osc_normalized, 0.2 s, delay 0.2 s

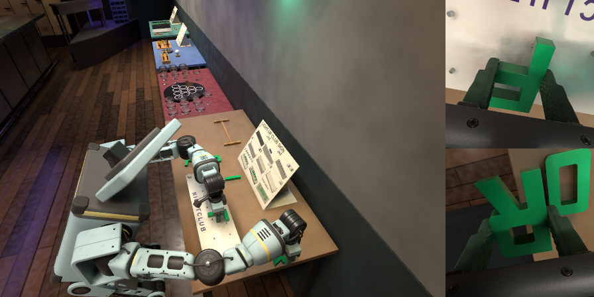R 680 -339 91, -1 0 -100, 0 100 0, 57. L 473 -83 88, 2 -1 -100, 0 100 -1, 46. Base. Camera 335 -753 1018, 20 76 -62, 96 -27 -2

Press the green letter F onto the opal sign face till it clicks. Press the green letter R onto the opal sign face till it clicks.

[0.000, 0.000, 0.000, 0.000, 0.000, 0.000, 0.14, 0.000, 0.004, -0.029, 0.000, 0.000, 0.000, 0.34, 0.000, 0.000, 0.000]
